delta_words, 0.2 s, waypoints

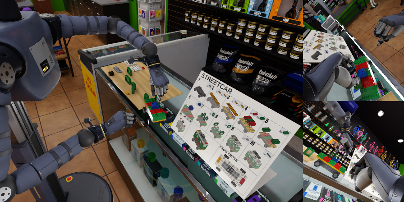R -73 601 698, 77 50 39, 45 -86 23, 0, tips 21 44 80, 18 47 124, 6 43 74, -10 40 66, -22 39 60. L 23 556 821, 0 100 0, -43 0 90, 25, tips 15 -19 124, 15 -74 126, 6 -44 74, -10 -40 66, -21 -39 59. Base. Camera 674, 0 58 82, 100 0 0

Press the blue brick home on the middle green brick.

R right 0t500501500i500500500m500500500r500500500l500500500 L down 1 open 1t500501500i500500500m500500500r500500500l500500500 B500500500
